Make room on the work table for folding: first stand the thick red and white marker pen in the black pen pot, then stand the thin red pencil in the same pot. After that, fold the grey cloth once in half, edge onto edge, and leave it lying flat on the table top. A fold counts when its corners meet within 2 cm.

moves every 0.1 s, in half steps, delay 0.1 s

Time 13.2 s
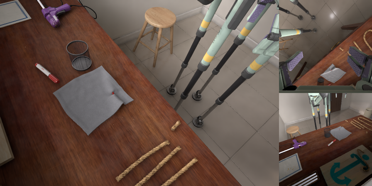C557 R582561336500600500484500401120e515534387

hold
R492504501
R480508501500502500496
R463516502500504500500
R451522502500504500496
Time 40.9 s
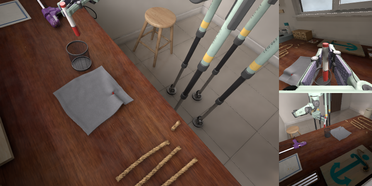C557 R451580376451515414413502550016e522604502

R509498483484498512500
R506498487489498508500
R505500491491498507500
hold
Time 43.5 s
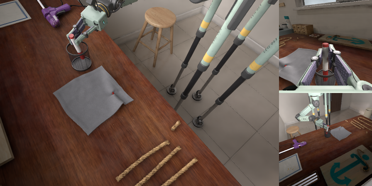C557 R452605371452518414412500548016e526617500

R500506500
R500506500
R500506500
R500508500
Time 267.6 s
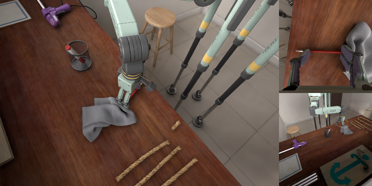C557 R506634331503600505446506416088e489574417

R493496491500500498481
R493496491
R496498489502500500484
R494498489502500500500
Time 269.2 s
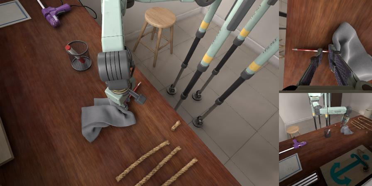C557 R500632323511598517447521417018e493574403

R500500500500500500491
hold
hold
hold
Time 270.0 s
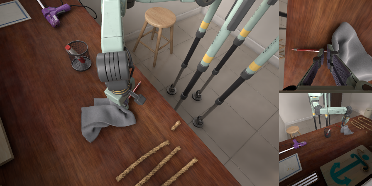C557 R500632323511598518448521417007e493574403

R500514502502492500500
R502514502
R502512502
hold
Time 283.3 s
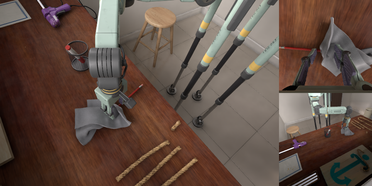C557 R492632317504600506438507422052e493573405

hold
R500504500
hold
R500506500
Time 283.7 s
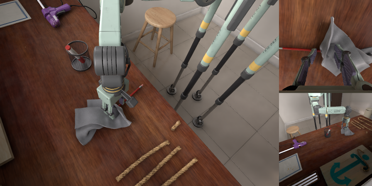C557 R492632317502600504438504422052e492573405

hold
hold
R500506500500500498500
R500506500498500500500
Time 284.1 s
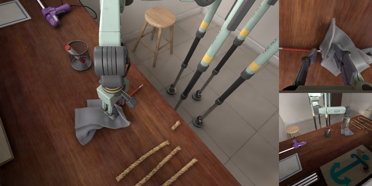C557 R492632317502600504438504422052e492573405

R500508500
R500508500498500502500
hold
hold
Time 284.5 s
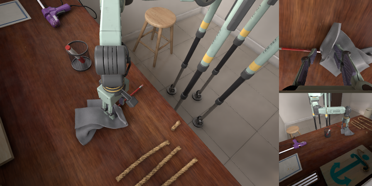C557 R492632317501600502438502422052e492573407

R500508500
hold
hold
hold
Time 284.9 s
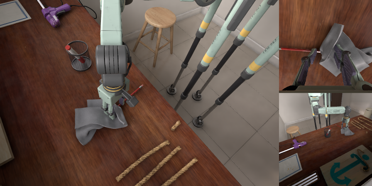C557 R492632317501600502438502422052e492573407

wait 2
R498510500
R498510498500500498503
hold
R498510500500500500500
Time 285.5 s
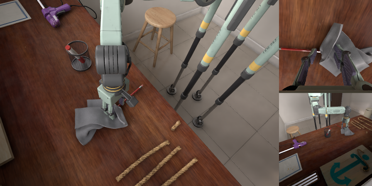C557 R492632317501600501438502422054e492573406

hold
hold
hold
hold
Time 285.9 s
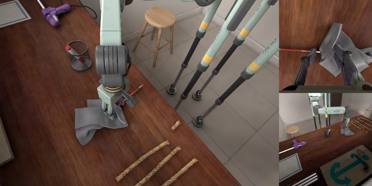C557 R492632317501600501438502422055e492573406

R498510500
R496510497500500500504
hold
hold
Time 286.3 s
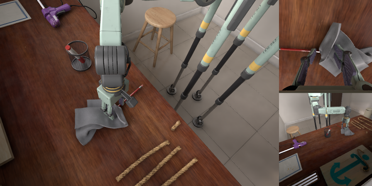C557 R492632316501600501438502422055e492573406

hold
hold
hold
hold
hold
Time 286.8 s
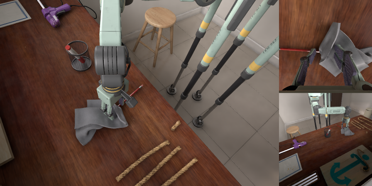C557 R492633316501600501438502422059e492573406

hold
hold
R498510500
R498510498500500500506
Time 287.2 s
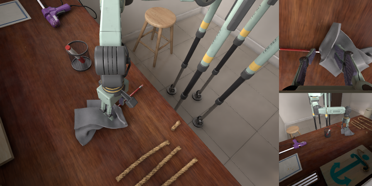C557 R492633316501600501438502422059e492573406

hold
hold
R498508500
R498510500500500500496
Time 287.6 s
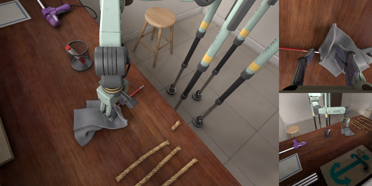C557 R492633316501600501438502422065e492573406

hold
hold
hold
hold
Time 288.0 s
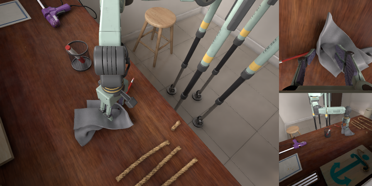C557 R492633316501600501438502422061e492573406

hold
hold
hold
R498510500
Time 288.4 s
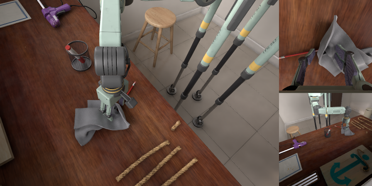C557 R492633316501600501438501422062e492573406

R498510498500500500503
hold
R498510500
hold
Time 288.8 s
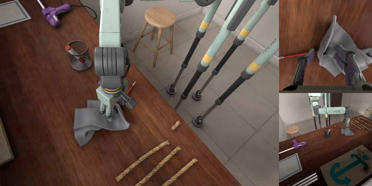C557 R492633316501600501438501422065e492573406

hold
hold
hold
R498512500
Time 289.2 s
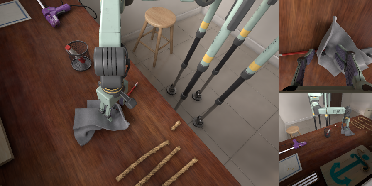C557 R492633316501600501438501422065e492573406

R496512497500500500506
R496510497
hold
R498510500502500500497
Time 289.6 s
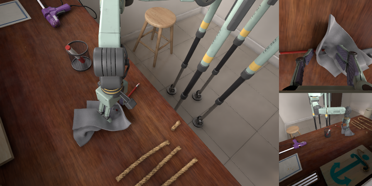C557 R491633315501600501438501422072e492573405

hold
hold
hold
hold
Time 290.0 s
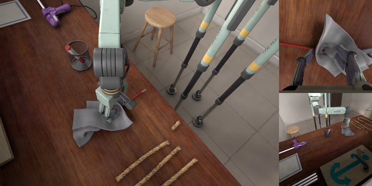C557 R491633315501600501438502422068e492573405

hold
hold
hold
hold
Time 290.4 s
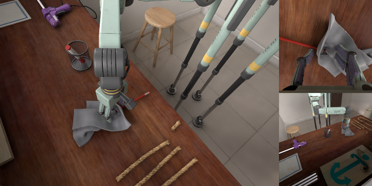C557 R491633315500600501438501422068e492573405

hold
hold
hold
R500498500500500498500
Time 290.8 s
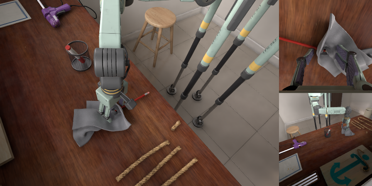C557 R491633315500600501438501422068e492573405

R500494502
R500488502502500498500
R500478500
R500470500
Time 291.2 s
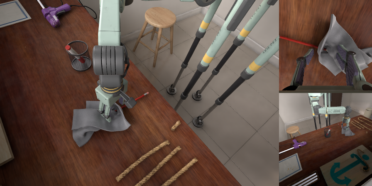C557 R491630315501600501438502422069e492572405

R500468500
R500472500500504500500
R500480500500508500497
R500486500500518500507
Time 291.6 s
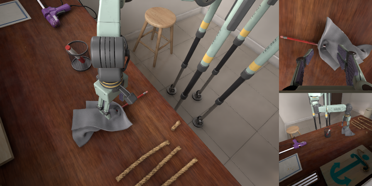C557 R491624315501600501435502424069e493569405

R502488502500528500504
R504488503500534500500
R506490503500534500504
R507492505500532500500
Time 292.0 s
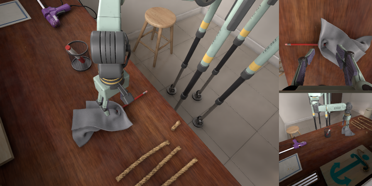C557 R492622316501600501419502441060e493567406

R509492505500534500497
R509492505500534500500
R509494505500534500500
R509494507500532500500
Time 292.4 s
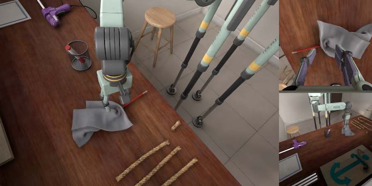C557 R494620317501600500407501463057e492565407

R509496507500534500495
R509496505500534500500
R510498504500534500495
R509498505500532500500
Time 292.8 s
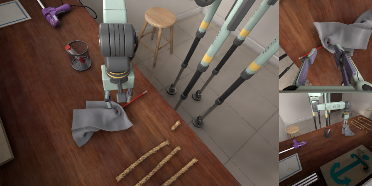C557 R496619319501600500401501489049e492564409

R507500505500532500497
R505500505500532500500
R508502503500534500497
R508502503500534500500
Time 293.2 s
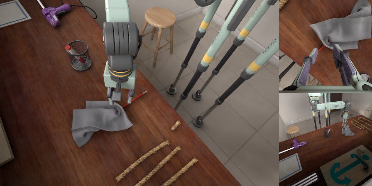C557 R498619320501600500401501514044e492563410

R507502505500532500500
R505504505500532500500
R505504505500534500495
R507504505500532500500
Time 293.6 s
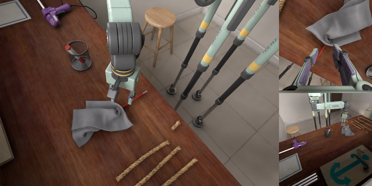C557 R499620321501600499408501538040e492562411

R507504505500532500495
R508506503500534500500
R508508503500534500500e498506502
R505510505500532500500
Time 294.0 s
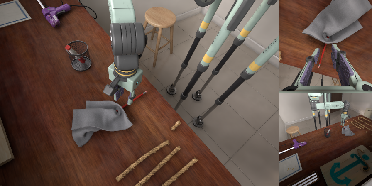C557 R501621322500600499420501560035e492562412

R505510505500532498496
R505510505500530500500
R506508503500526500500
R504506501500518500500
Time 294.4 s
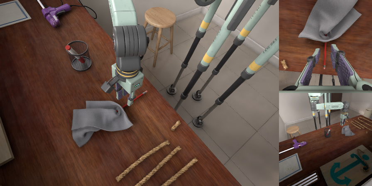C557 R502623322500600499436501577031e491562413

R502504500500514500500
R502502500
R502500502500502500503
hold
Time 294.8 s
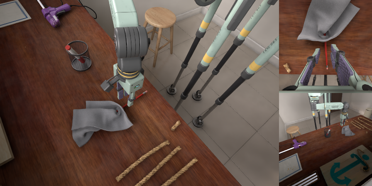C557 R502624323500600499441501581032e491562413

R500500500
R500500498500500500496
hold
hold
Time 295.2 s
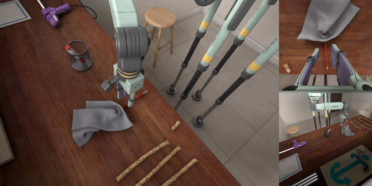C557 R502624323500600499441501581030e491562413

hold
R498502500500498500500
R498506500500496500497
R498512500500496500507
R498514500500496500497
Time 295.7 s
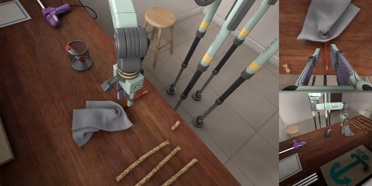C557 R502625322500600499439501579027e491563413

R496516499500494500500
R496520497502492500496
R498522498502494500500
R500520500500496500500
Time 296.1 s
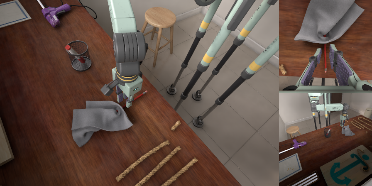C557 R501629322500600500436500577022e491565412

R500518500500496500500
R500516500
R500512500
R500508500500500500503
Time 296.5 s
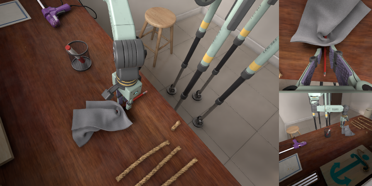C557 R501633322500600500434500575022e491567412

hold
hold
R500500500500500500496
hold
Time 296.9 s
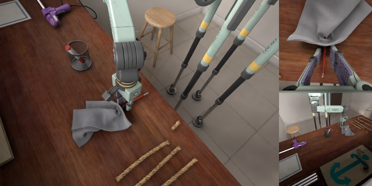C557 R501634322500600500434500575025e491567411

hold
R500500500500500500506
hold
hold
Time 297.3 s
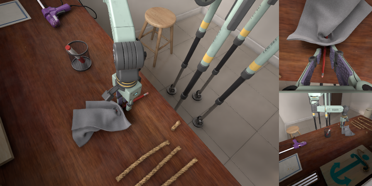C557 R501634322500600500434500575022e491567411

hold
hold
hold
R500502500
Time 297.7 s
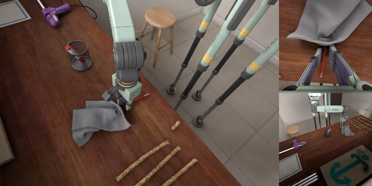C557 R501634322500600500434500575021e491567411

hold
R500502500
R500502500
R500504500
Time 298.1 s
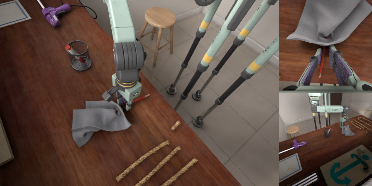C557 R501634322500600500434500575021e491567411

hold
R502502500
R502502500
R500504500
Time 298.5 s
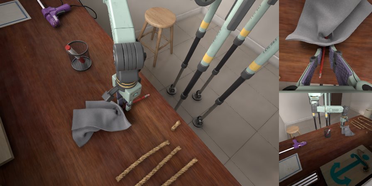C557 R502634322500600500434500575021e491567411

hold
R500500500
hold
hold
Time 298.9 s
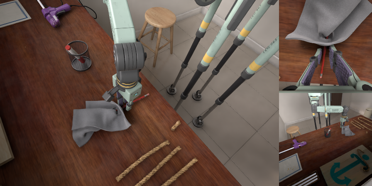C557 R502634322500600500434500575021e491567411

hold
hold
hold
hold
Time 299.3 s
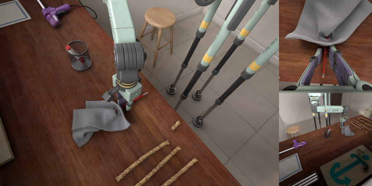C557 R502634322500600500434500575021e491567411

hold
hold
hold
hold
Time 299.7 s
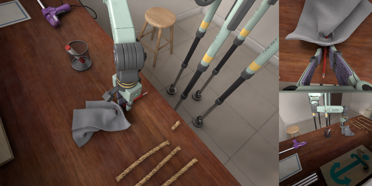C557 R502634322500600500434500575021e491567411

hold
hold
hold
hold
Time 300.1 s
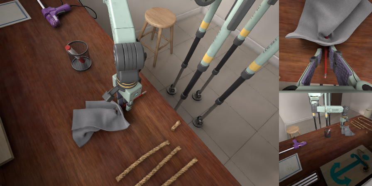C557 R502634322500600500434500575021e491567411

hold
hold
hold
hold
